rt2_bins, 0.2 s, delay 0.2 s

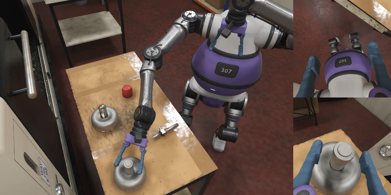R 849 -291 89, 87 0 -50, 0 -100 0, 80. L 373 -50 373, 0 0 -100, 0 -100 0, 100. Camera 1155 -99 870, -63 -24 -74, -35 94 -1

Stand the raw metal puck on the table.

0 128 128 128 128 128 128 153 128 128 128 128 128 128 0
